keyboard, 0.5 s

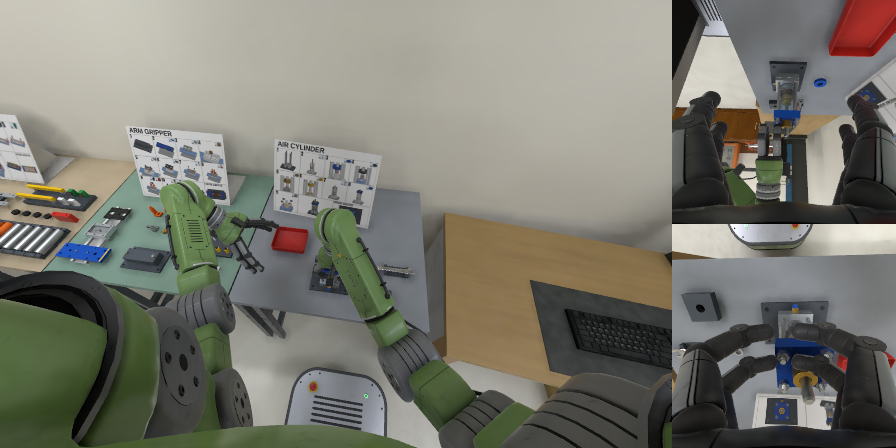R -2 695 315, 0 100 0, -99 0 14, 15, tips 18 -16 131, 18 15 130, -18 15 131, -18 -15 130. L -216 643 379, 64 76 -10, 15 0 99, 126, tips 18 74 147, 18 -74 147, -18 -74 147, -18 74 147. Base. Camera 844, 0 81 59, 100 0 0

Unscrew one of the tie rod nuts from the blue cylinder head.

R> x11 thumb 0 6 -2 index 0 -7 -2 middle 0 -7 -2 ring 0 7 -2
